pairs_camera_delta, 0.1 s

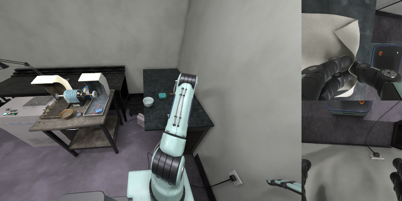R 589 442 404, 0 75 66, -7 -66 75, 152, tips 0 -92 177, 15 90 178, -15 90 178. L 289 159 997, 2 93 36, 20 35 -92, 0, tips 0 8 177, 15 -8 179, -15 -6 178. Camera 1591, 0 -75 -66

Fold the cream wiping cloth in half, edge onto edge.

R: position x=+0 y=+0 z=+0 | L: position x=+0 y=-17 z=+9 rotation rx=-1.0 ry=+1.5 rz=+0.6 thumb thumb_x=+0 thumb_y=-10 thumb_z=-5 index index_x=+0 index_y=+8 index_z=-3 middle middle_x=+0 middle_y=+6 middle_z=-3
